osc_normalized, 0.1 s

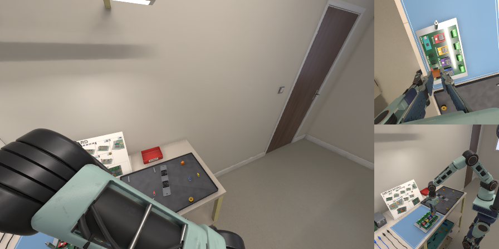R 383 388 112, 0 -1 -100, 100 -4 0, 21. Base. Camera 1 96 741, 78 -38 -51, -44 -90 0

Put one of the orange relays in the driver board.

[-0.009, 0.025, -0.058, -0.002, 0.000, 0.008, 1.00, 0.000, 0.000, 0.000]
